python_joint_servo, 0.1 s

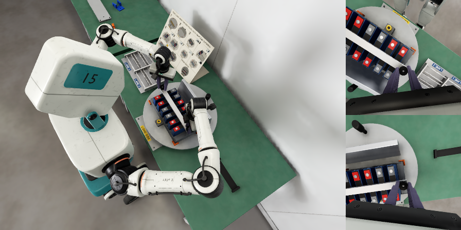R joints 125 39 -117 106 -65 80 82, 432 -177 179, -1 0 -100, -40 -92 0, 27. L joints 105 30 -94 95 -76 93 -80, 464 112 179, 0 -1 -100, -58 81 0, 27. Torso joints 321. Base. Camera 106 -384 1096, 30 31 -90, 81 -59 6
right.servo_j([2.179, 0.676, -2.042, 1.848, -1.130, 1.397, 1.431])
right.gripper.move(0.027)
left.servo_j([1.840, 0.518, -1.636, 1.652, -1.328, 1.615, -1.388])
left.gripper.move(0.027)
torso.move(0.321)
base.move(0.000, 0.000, 0.000)

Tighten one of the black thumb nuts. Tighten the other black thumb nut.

right.servo_j([2.219, 0.656, -2.092, 1.851, -1.105, 1.368, 1.901])
right.gripper.move(0.024)
left.servo_j([1.810, 0.524, -1.593, 1.659, -1.359, 1.645, -1.860])
left.gripper.move(0.024)
